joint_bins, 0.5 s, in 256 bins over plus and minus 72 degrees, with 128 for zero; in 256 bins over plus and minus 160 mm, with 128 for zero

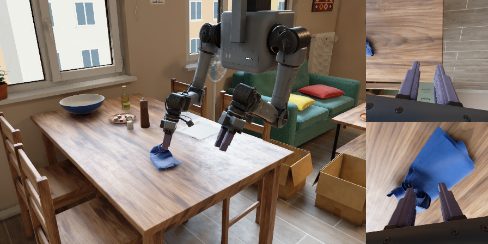R joints 12 7 -36 100 7 -95 75, 479 -73 68, 27 -5 -96, 70 70 16, 40. L joints -3 -8 5 128 12 -100 -34, 448 247 172, 42 -11 -90, 27 96 0, 26. Torso joints 516. Base. Camera 1178 957 658, -57 -74 -36, -79 62 -2

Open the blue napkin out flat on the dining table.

129 124 125 128 115 127 109 107 128 128 128 128 128 128 128 71 128 128 128 128
